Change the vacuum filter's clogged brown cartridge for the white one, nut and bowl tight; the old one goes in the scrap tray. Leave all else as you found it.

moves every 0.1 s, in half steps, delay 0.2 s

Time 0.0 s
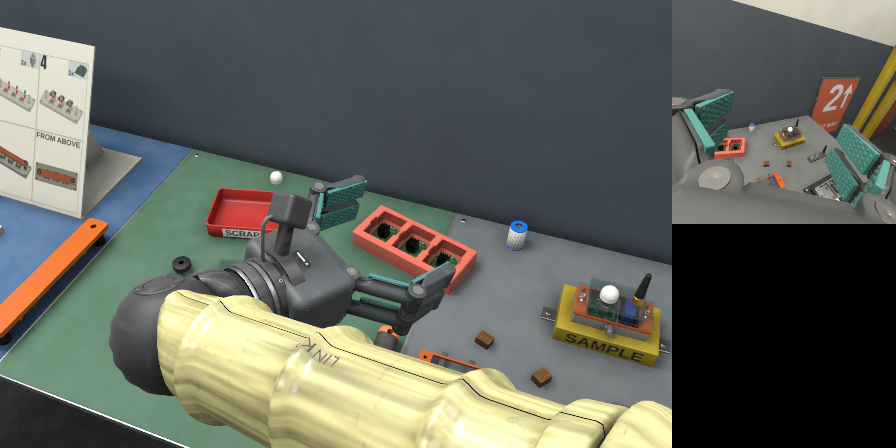C543 R512607358577517561560513421112e550554247

hold
R500494500
R500484500e500484500
R498470501e501468502
R497456499e500458500
R497448499e498454495
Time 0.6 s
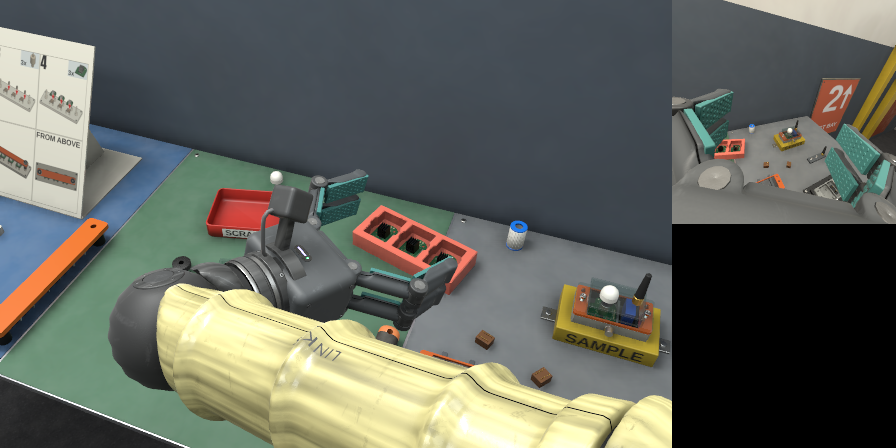C543 R513603358577517561560513421112e550551247

R500448500e498454495
R500456500e499458498
R500462500e501460502
R500460500e501458502
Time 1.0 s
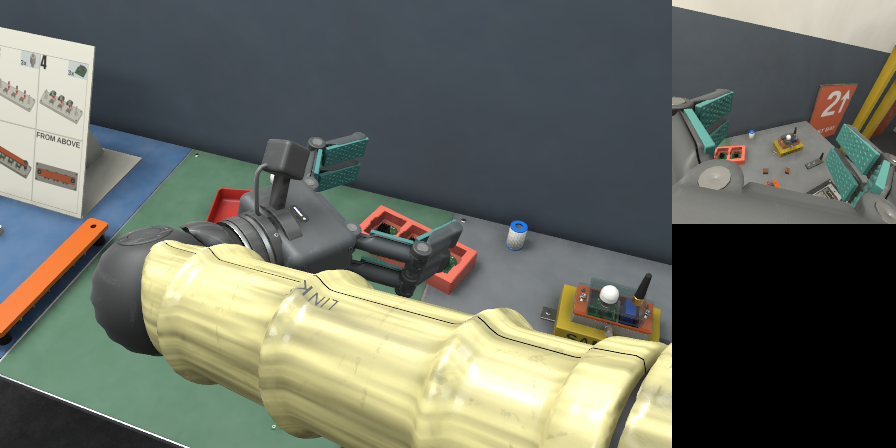C543 R512592358577517561560513421112e550541246

R498456501e500458500
R498458501e500460500
R498462501e500460500
R499468498e502462504
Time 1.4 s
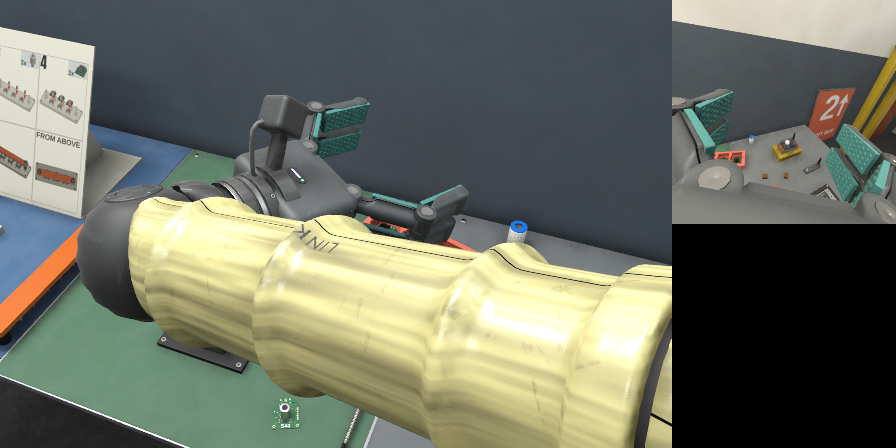C543 R512583358577517561560513421112e550532246

R499478498e503468507
hold
hold
hold
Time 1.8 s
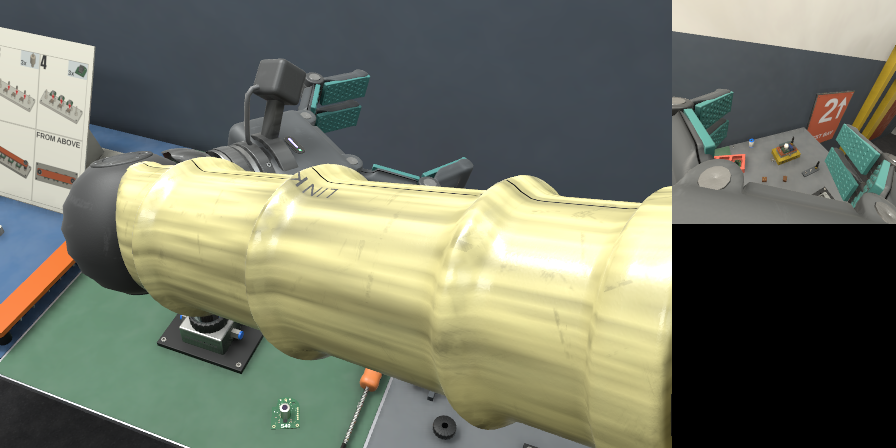C543 R512578358577517561560513421112e550526247

hold
hold
B500500503
B500500514
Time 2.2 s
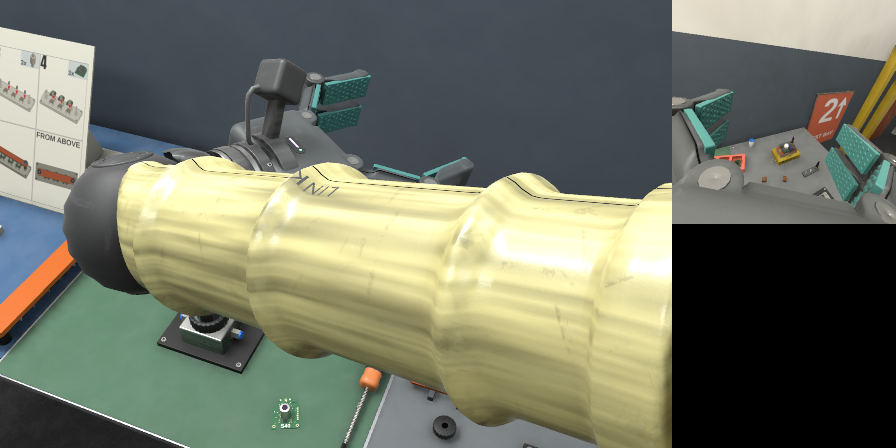C543 R512579358577517561560513421112e550526247

B500500531
R495500504 B501500547
R493500505 B501500558
R495500504 B500500561
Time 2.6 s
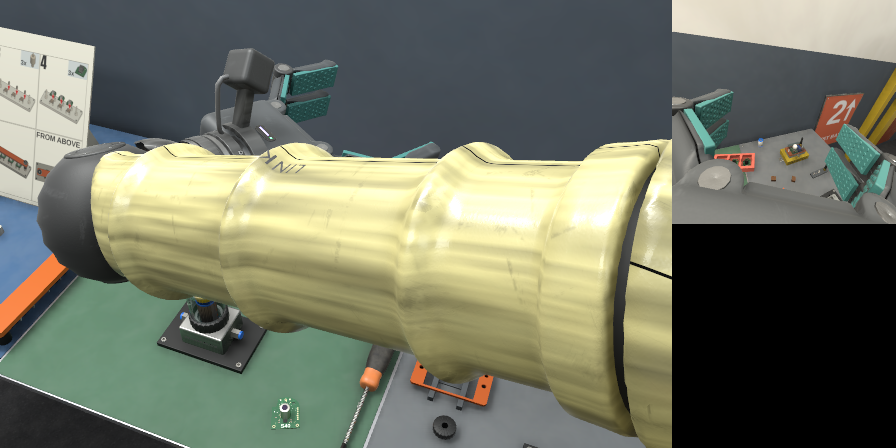C543 R500578366572517567566513426112e547526259

B500500557
B501500547
B501500532
R502500500 B500500514
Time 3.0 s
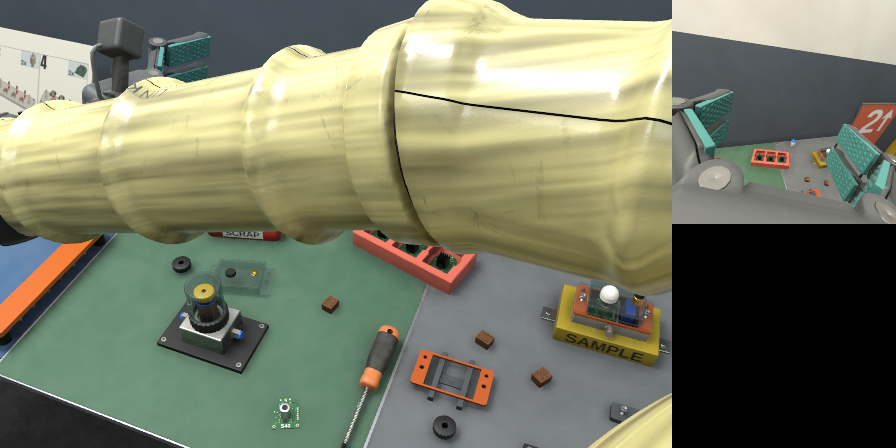C543 R474578380560517578577513438112e538526282

R505498495
hold
hold
hold
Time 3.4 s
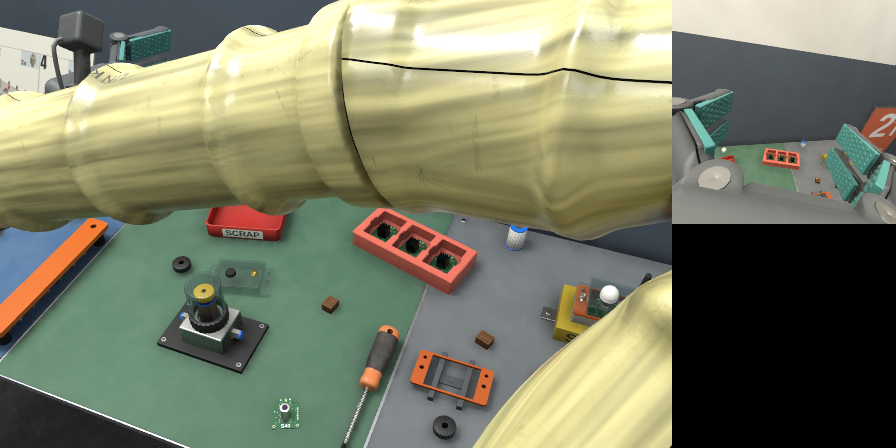C543 R471578381558517580579513440112e537526285

hold
hold
hold
hold
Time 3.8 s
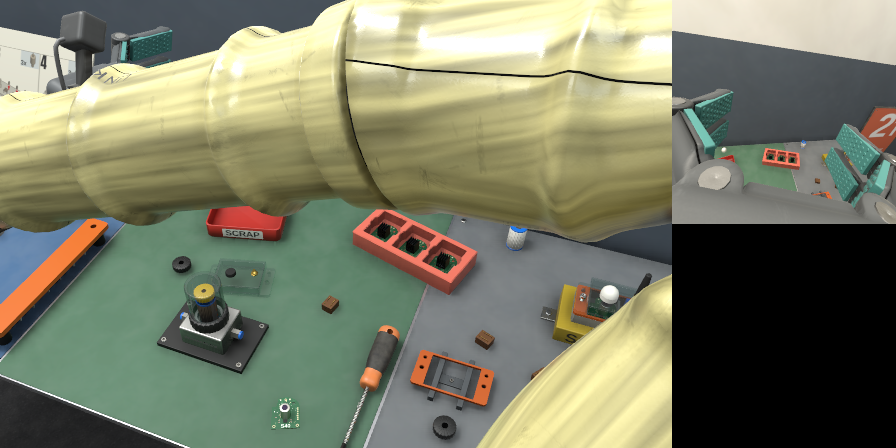C543 R471578381558517580579513440112e537526284

R494516503494494503500
R489534506489490506500
R487552510485484506500e524526513
R482568513479478509500e535538517
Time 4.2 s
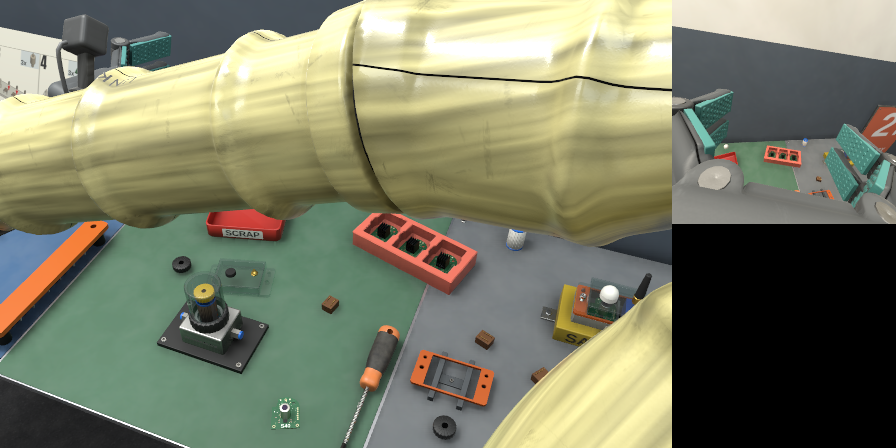C543 R470582382554522581581512443112e538527285

R478586515473474510500e541546518
R474598516467468511500e543552520
R470604518465464509500e545556520
R468608519463464507500e540554524
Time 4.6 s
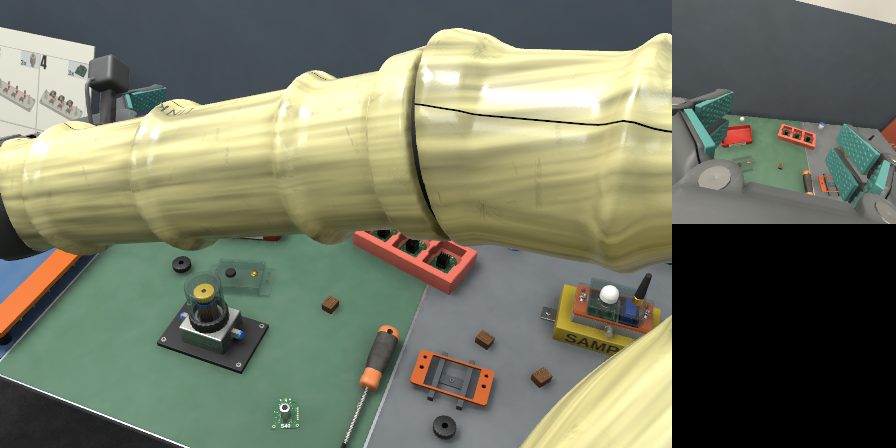C543 R465600385537541584590508456112e546536289

R468612517462462505500e534556527
R468610517462462505500e530556528
R470608516462462504500e521552531
R472602516464464501500e511544535
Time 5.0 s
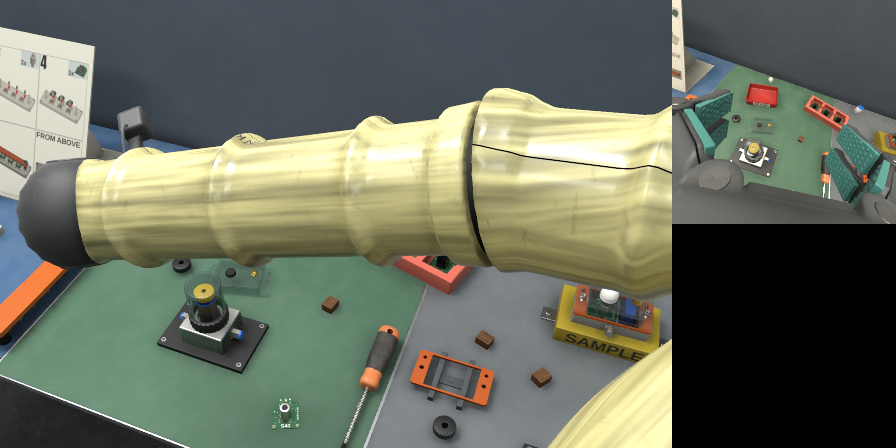C543 R458624389513564576598503480112e552547296

R476588514468468501500e505536534
R479572511474474500500e498530531
R485552506482480499500
R488536504488486500500
